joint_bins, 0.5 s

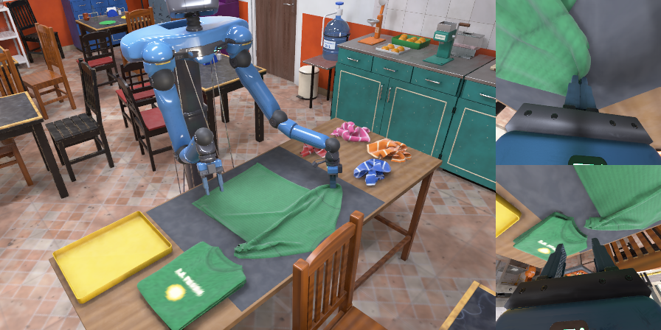R joints 3 20 118 -6 -113 9, 572 -258 1042, 41 -11 -91, 26 97 0, 50. L joints 16 36 53 2 -80 30, 649 371 825, 14 1 -99, -71 70 -9, 4. Torso joints 701. Base. Camera 1670 -812 1981, -69 46 -56, 57 82 -3

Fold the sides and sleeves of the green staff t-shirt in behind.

128 128 127 128 128 128 135 134 123 137 127 124 136 4 128 118 149 115
